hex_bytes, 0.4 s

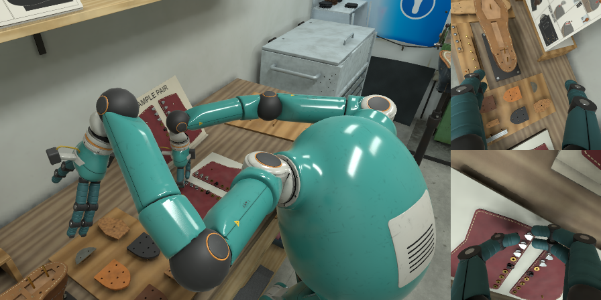R -142 753 864, 0 100 0, 3 0 100, 16, tips 0 -17 129, 12 16 130, -12 16 131. L -319 482 489, -54 82 -18, -55 -19 81, 126, tips 0 75 145, 12 -74 147, -12 -74 147. Base. Camera 1611, 0 58 81, 100 0 0

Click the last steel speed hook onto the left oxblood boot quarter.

7EF83C852800800800DEB800800800800800800800800800800800800800800800000800800800800800800800800800800800800
